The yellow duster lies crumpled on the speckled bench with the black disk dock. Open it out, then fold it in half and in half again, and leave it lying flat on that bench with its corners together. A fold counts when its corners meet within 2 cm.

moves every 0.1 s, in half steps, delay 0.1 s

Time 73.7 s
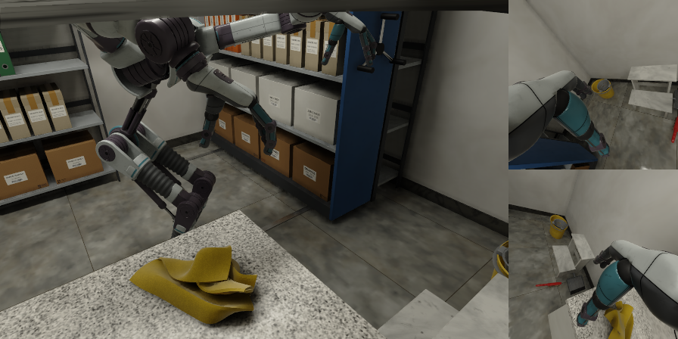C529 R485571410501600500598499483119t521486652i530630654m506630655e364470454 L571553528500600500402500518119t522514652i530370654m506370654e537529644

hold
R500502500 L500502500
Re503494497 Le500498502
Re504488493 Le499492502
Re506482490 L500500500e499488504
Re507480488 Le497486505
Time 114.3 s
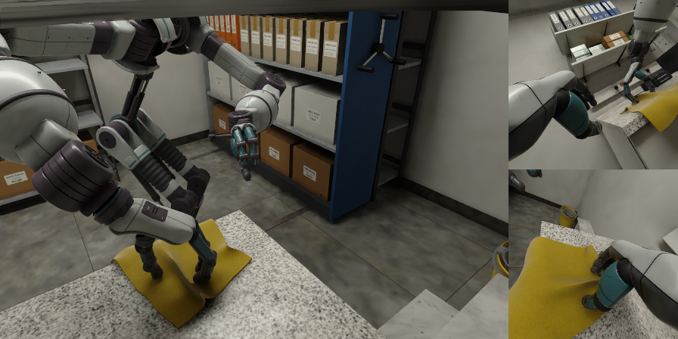C529 R458612358502600500600498502059t523518653i530597655m506597654e356512423 L488598431515553417491585552040t521472653i530412655m506412654e510595600

hold
hold
hold
hold
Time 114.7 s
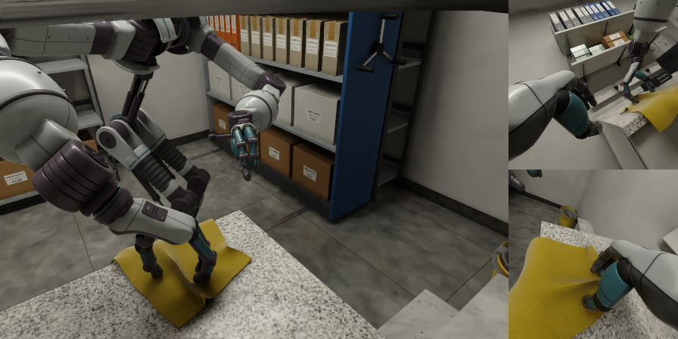C529 R458612358502600500600498502059t523518653i530597655m506597654e356512423 L488598431515553417491585552040t521472653i530412655m506412654e510595600

hold
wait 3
R501510496t498497501i500502501m500502501
R504510493t498488502i500512502m500512502
R506510492t498478501i500523501m500523501
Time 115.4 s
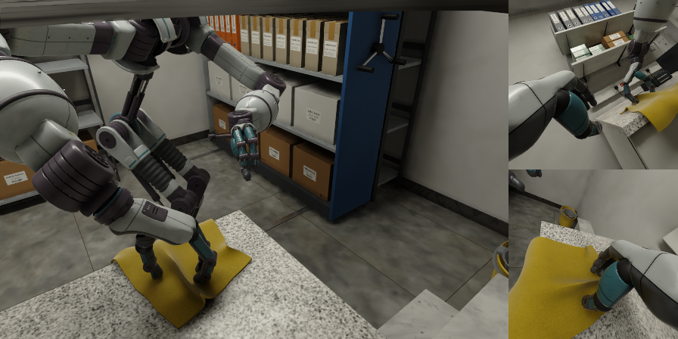C529 R458611358502600500600498502061t523517653i530598655m506598654e356512423 L488598431515553417491585552040t521472653i530412655m506412654e510595600

R508510492500502500500t499477499i500521499m500524500
R510512491t499480498i500518497m500520499
R510512491t500486497i500512497m499514498
R508510492t500490498i499509498m499510499
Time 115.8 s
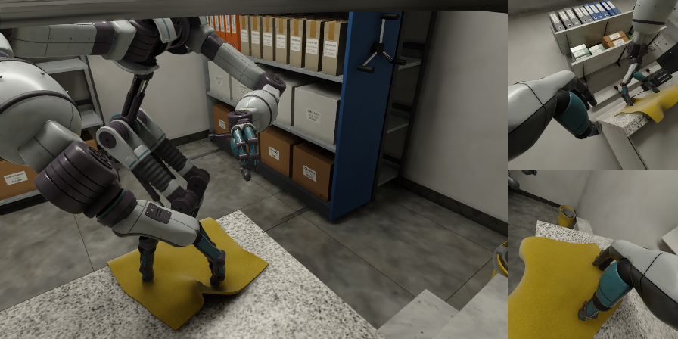C529 R460612356502600500600498501110t522493653i530624655m506623654e358513422 L488598431515553417491585552040t521472653i530412655m506412654e510595600

R508508492
R511508493t499497499i500501500
R511508493501502498500t499499500i500495501
R511508493t499503501m499502500e505512497
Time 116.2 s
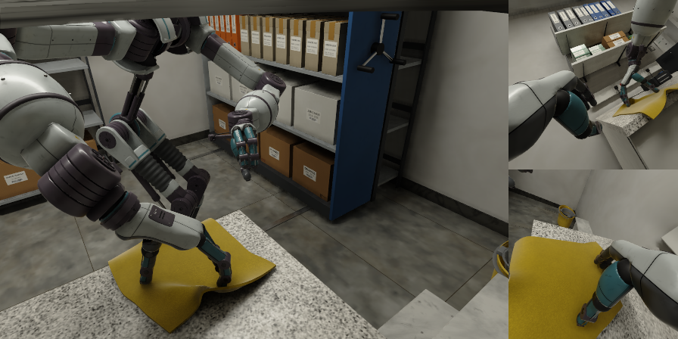C529 R462612355503600500600497501119t522485651i530628654m506628654e360515421 L488598431515553417491585552040t521472653i530412655m506412654e510595600

R510508491t500510503i500494502m500497501e507512496
R510508491t500516504i500493502m500494501e507512496
R511508493t500523505i500489503m500493501
Rt500524504i500488503m500493501
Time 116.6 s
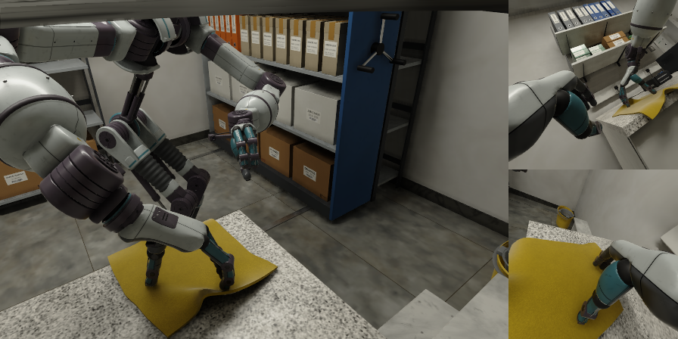C529 R464612354502600500600498500111t522491653i530622656m506624655e361516421 L488598431515553417491585552040t521472653i530412655m506412654e510595600

R505510497t500516502i500493501m500496500
Rt500508501i500498500m500499500
Rt500501500i500502499m500501500
Rt500499499i500503499
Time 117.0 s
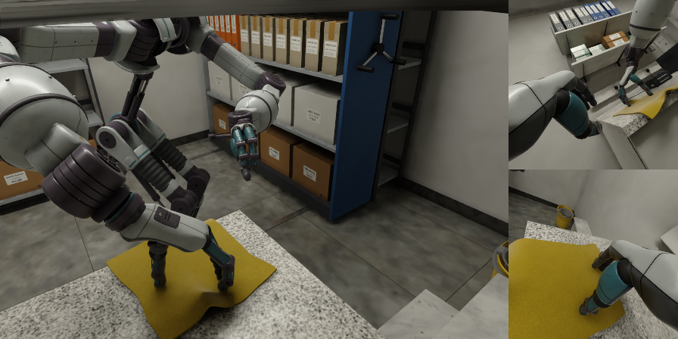C529 R464611353502600500600498500094t521503656i530615657m506619655e361517420 L488598431515553417491585552040t521472653i530412655m506412654e510595600

Rt500497499i500504499m500502500
Rt500496499i500504499
Ri500503499
Rt500496499
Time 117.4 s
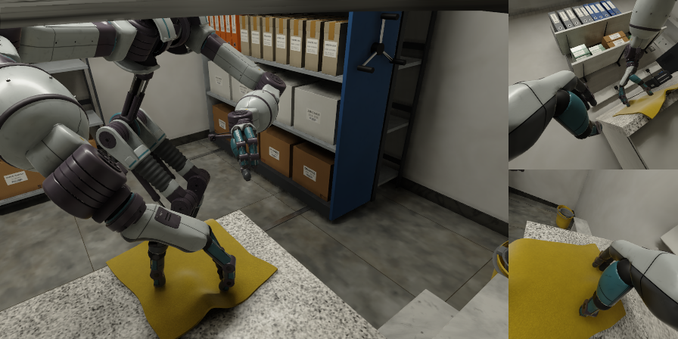C529 R465611353502600500600498500098t521501655i530619656m506620655e361517420 L488598431515553417491585552040t521472653i530412655m506412654e510595600

Ri500502499m500502500
hold
Rm500501500
R500510502500504498500
R501510504500508498500
R503510505500512500500
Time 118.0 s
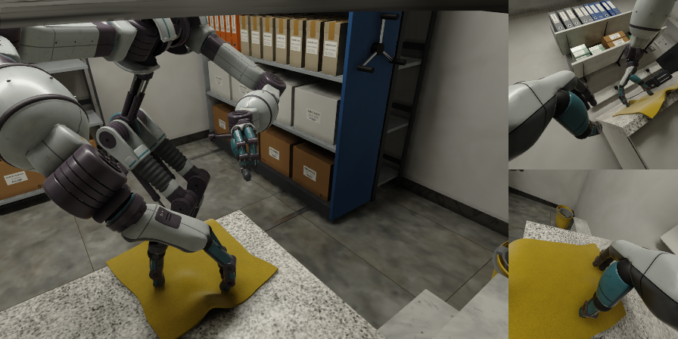C529 R465611353502600500600498499101t520499654i530621655m506620655e361516420 L488598431515553417491585552040t521472653i530412655m506412654e510595600

R504510509502516500500
R506510509501516498500
R506508509500516498500t503500500
R508508508500514500500
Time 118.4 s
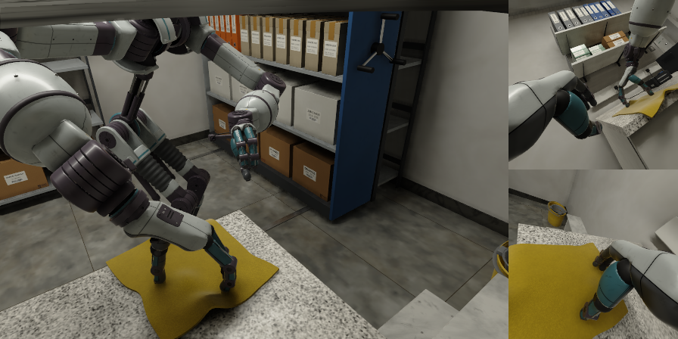C529 R465612355502600500599498490104t518496653i530621655m506620655e360513421 L488598431515553417491585552040t521472653i530412655m506412654e510595600

R506508509502512500500
hold
hold
hold
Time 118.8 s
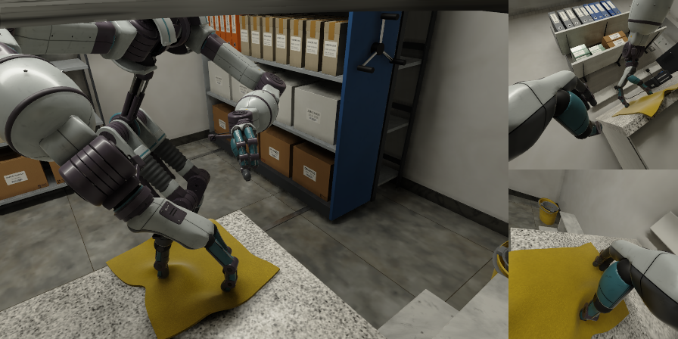C529 R466612356502600499598498482105t519495653i530621655m506620655e360511422 L488598431515553417491585552040t521472653i530412655m506412654e510595600

R502498501t502508502i500495501m500498500 Lt500503500i500497500m500497500
R500488502t503519502i499488501m500495500 Lt500505500i500495500m500495500
R497474503499504496500t503530501i499482502m500491500 L500502498
R487458505497508495500t502529499i500483501m500490500 L493502497
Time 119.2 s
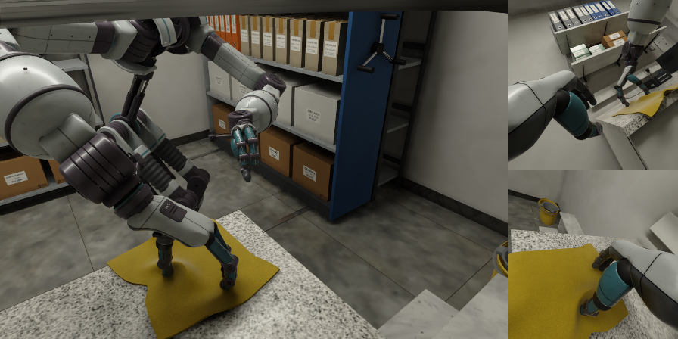C529 R466610356502600500598498482086t521508655i530612656m506617655e359510422 L488599430515553417491585552047t521476653i530408655m506408655e510595600

R470458511495514489500t501522497i500485499m500489499e449466528 L485506495498500499500
R452466515492520481500t499482499i500511498m499500500 L478512493496500499500
R439476521490528476500t499479500i500513498m499500500 L473520488496500499500
R433482522490530474500t499486500i500507499m500497501 L470518487496500499500
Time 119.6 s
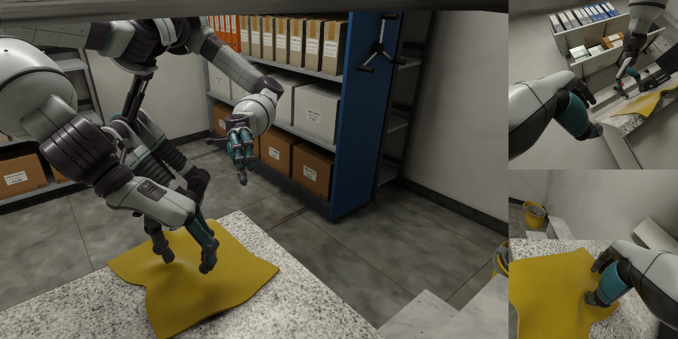C529 R460602358512599494595487470067t522520654i529605656m506608654e350503427 L485600429515552416491586551050t521477653i530407655m506407655e507599599

R455492517494520483500t500502499i500495499m500492500 L479512491e475522491
Rt500509500i500491500m500490500 Le491506496
Rt500505500i500490500m500489500
R506504499500500500500t500503500i500489500m500495500 L504506499
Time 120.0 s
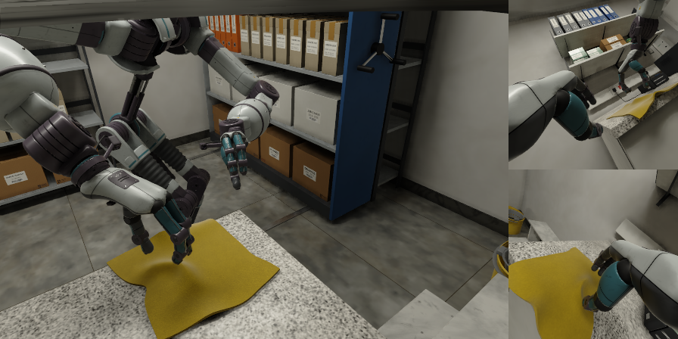C529 R452600361521597488588476460063t522518653i529602655m505599655e338498435 L481602427515550415492586550050t521477653i530407655m506407655e502603597

Rt500502500i500495500m500496500
R498498500t500503500i500496500 L499498502
R498498500t500503500
Rt500508499i500494499m500497499
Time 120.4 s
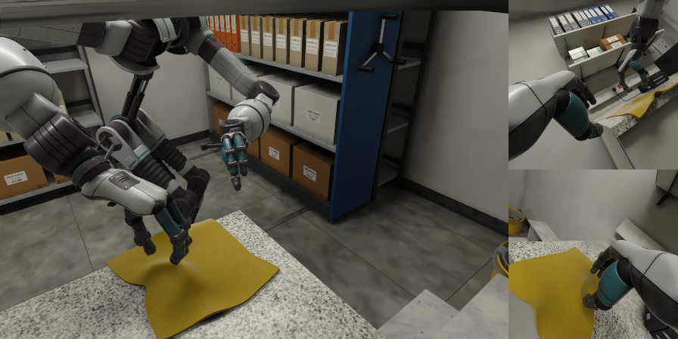C529 R452600361521597488588475460053t522521653i529594655m506594655e338499435 L481602428515550415491586550050t521477653i530407655m506407655e502604598

Rt499500500i501500500m500499500
R494500501500504498500t500499500 L498502499
R483498506497508495500t500498500m500501500 L491504496
R468498512493514487500 L482510492498500499500
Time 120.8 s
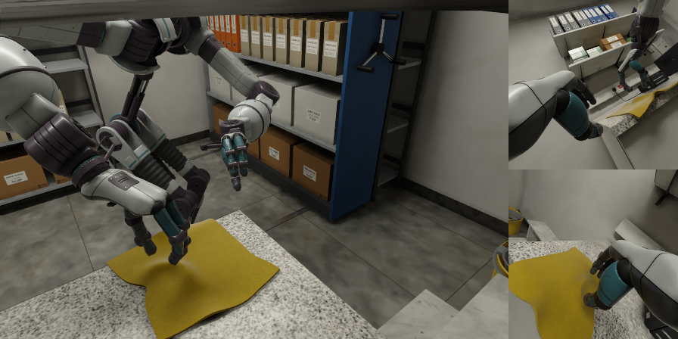C529 R452600361522597487587475458050t521523653i530593654m506593655e338498435 L481603427515550415491586550050t521477653i530407655m506407655e502604597

R453498517490522482500 L475516489496500499500
R442500522488528476500 L468522485496500499500
R437502527486530475500 L465524482496500501500
R438512531482528476500e424540553 L464528480e459530481
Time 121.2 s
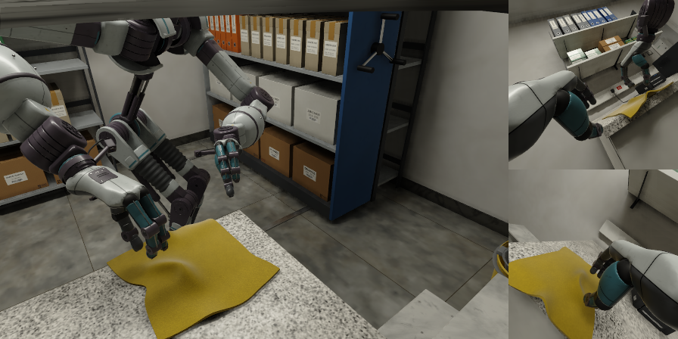C529 R442599364532591475574459447050t521523653i530593655m506593654e327499442 L476606424515548414492588548050t521477653i530407655m506407655e496609595

R438522535480528478500e431548549 L464528480498500500500e460526481
R442530540478528478500e437562546 L464530478e458524479
R444534542478528478500e442570542 L461530476e458522477
R453536534479522482500e458570532 L465530475e461518476
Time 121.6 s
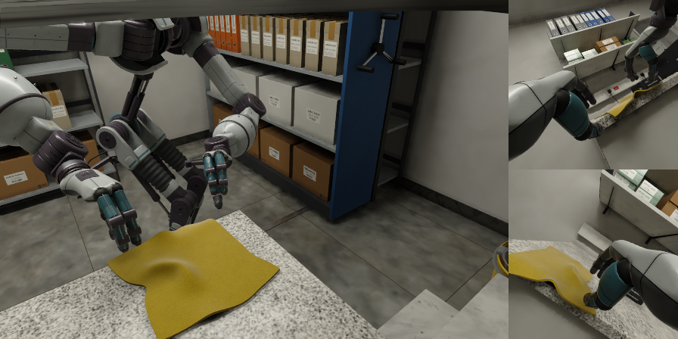C529 R429603371540580455554440441050t521523653i530593655m506593654e311510453 L468612420515547413492588546050t521477653i530407655m506407655e487615591

R466538522485518487500 L469524474e465514475
R484540510490512492500 L478520476e470508478
R496538499 L484514477e476504479
R503530493 L490510482e484502483
